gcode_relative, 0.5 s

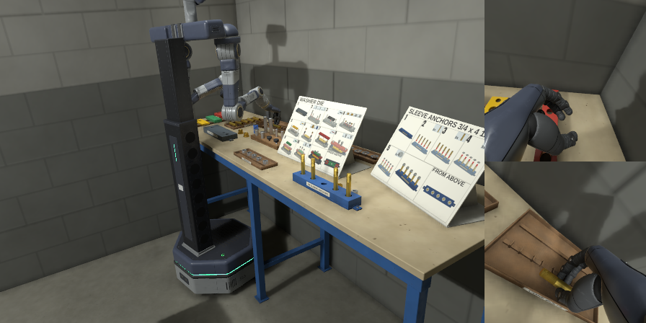R 460 -116 34, -1 -6 -100, 99 -15 0, 11, tips 15 35 124, 24 60 125, 7 60 125, -10 41 57, -21 41 52. L 472 270 172, 71 4 -71, 5 -100 0, 27, tips 15 -26 125, 24 -68 126, 6 -67 126, -10 -40 66, -22 -39 59. Base. Camera -1021 -1582 595, 59 72 -35, 75 -66 -8

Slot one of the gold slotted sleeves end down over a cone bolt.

T1 G91 G1 X0.1 Y0.1 Z12.2 A0.0 B0.0 C0.0 S0.0
T1 M100 (ring) -0.5 2.6 -1.7
T1 M100 (little) -0.4 1.0 -0.8
T2 G91 G1 X0.0 Y0.0 Z0.0 A0.0 B0.0 C0.0 S27.0
